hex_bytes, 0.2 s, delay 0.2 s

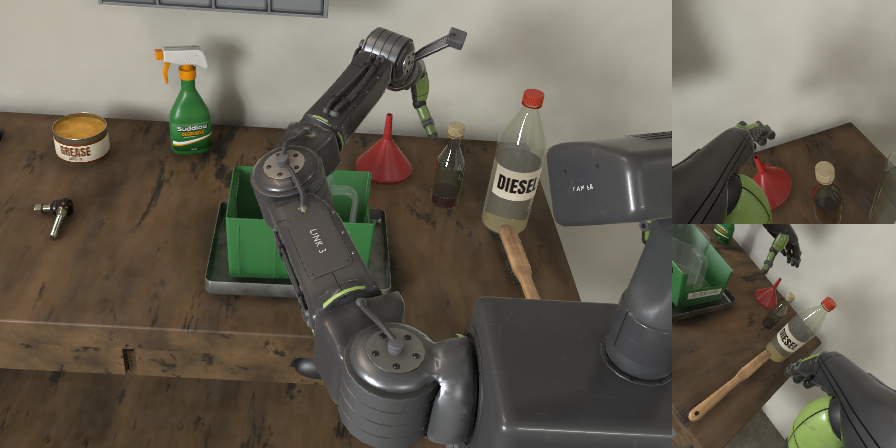R 440 632 888, 0 100 0, -33 0 94, 96, tips 15 -12 123, 21 106 124, 4 106 125, -13 107 122, -28 104 102. L 199 660 1198, 43 90 10, 4 9 -99, 96, tips 15 32 111, 21 -125 112, 4 -126 112, -13 -126 109, -29 -119 90. Camera 876, 4 61 79, 100 -6 0

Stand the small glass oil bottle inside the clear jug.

7FB7FF80180080080000080080080080080080080080080080080080080080080087C7BF88F82E82879F000800800800800800800800800800800800800800800800
